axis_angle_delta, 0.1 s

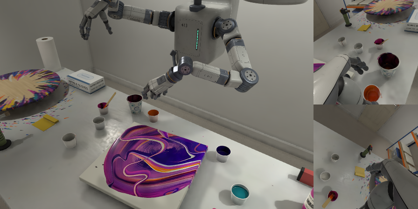R 484 -233 407, 0 0 -100, 97 -23 0, 96, tips 15 -12 123, 21 106 124, 4 106 125, -13 107 122, -28 104 102. L 403 16 150, -25 -34 -91, -80 60 0, 72, tips 15 -3 124, 24 -90 126, 6 -90 125, -10 -41 65, -21 -39 60. Camera 1089 591 683, -64 -53 -55, -63 78 -2

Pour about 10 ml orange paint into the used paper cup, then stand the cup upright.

right position: 0.0 0.0 0.0
left position: -0.9 0.5 3.1; rotation: -0.07 0.81 -0.58 0.3; gripper: 7.2; thumb: 0.0 0.1 0.0; index: 0.0 0.0 0.0; middle: 0.0 0.0 0.0; ring: 0.0 0.1 0.1; little: 0.1 0.0 -0.1
